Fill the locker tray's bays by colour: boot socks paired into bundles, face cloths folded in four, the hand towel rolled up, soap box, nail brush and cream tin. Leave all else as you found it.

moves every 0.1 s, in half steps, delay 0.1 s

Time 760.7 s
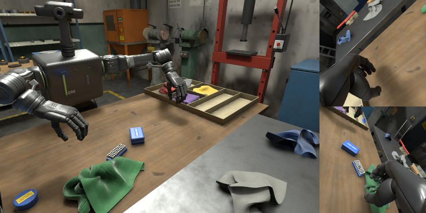C525 R433588383514599503597486520040t515520624i521574626m504575626r487575622l472577609e330568373 L522595472500600500441500581040t515480624i521426625m504425625r487425622l472423609e502559570

hold
hold
hold
hold
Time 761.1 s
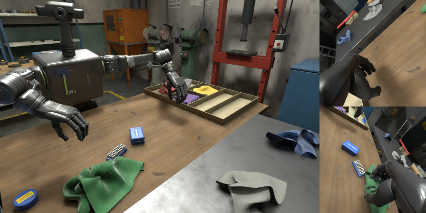C525 R433588384513599503597486520040t515520624i521574626m504575626r487575622l472577609e330568373 L522595472500600500442500581040t515480624i521426625m504425625r487425622l472423609e502559570

hold
R496494483500508500500 L489492472500510500500
R494492466501514502500m500499500 L476488441497522499500m500501500
R491490453499518503500 L470486421497528499500
R492488455499518503500i500499500l500499500 L470488424497528499500r500501500l500501500
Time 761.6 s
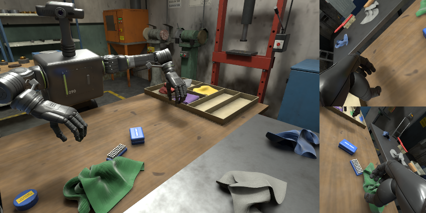C525 R433587380513599503598487515040t515520624i521574626m504575626r487575622l472577609e330568373 L520594467500600499448501585040t515480624i521426625m504425625r487425622l472423609e505559565

R492486458499518503500 L471486426497528499500i500501500
R493488459501518502500t500501500 L470488429497526499500
R493488457498518501500 L469488427497526499500e515492435
R493488457498518501500r500499500 L471488426497528499500
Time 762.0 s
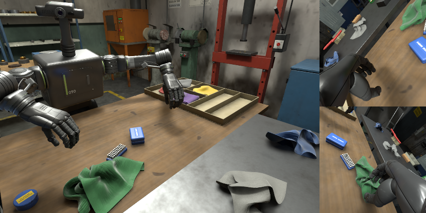C525 R432585371511599502599489502039t515520624i521573626m504574626r487575622l472576609e329566373 L514592451500600498466502594039t515480624i521427625m504426625r487426622l472424609e509559551

R494490458499518503500 L473486425496528498500t500499500m500501500
R494490458499518503500 L471488426496526501500
R494490458499518503500 L472488428496526501500
R494488458499518503500t500501500i500499500m500499500r500499500l500499500 L473486429497526499500r500501500l500501500
